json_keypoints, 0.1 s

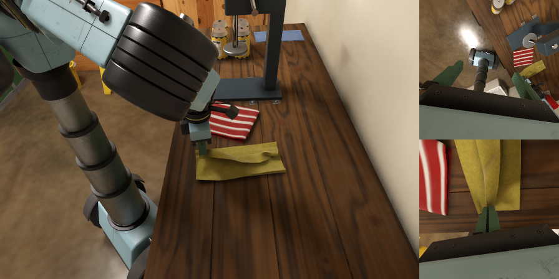R 198 -388 950, 0 0 -100, -57 -82 0, 3. L 422 -1 1375, 0 0 -100, 0 -100 0, 110. Camera -87 -791 1484, 43 55 -71, 74 -67 -7
{"right": {"points": [198.1, -388.0, 1069.6, 204.7, -378.4, 949.6, 191.9, -397.0, 949.5]}, "left": {"points": [421.5, -1.0, 1494.6, 421.5, -66.0, 1374.6, 421.5, 64.0, 1374.6]}}

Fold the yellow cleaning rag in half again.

{"right": {"points": [202.0, -371.5, 1062.6, 210.3, -361.2, 942.6, 194.3, -381.2, 942.5]}, "left": {"points": [421.5, -0.7, 1494.6, 421.5, -65.8, 1374.6, 421.5, 64.2, 1374.6]}}
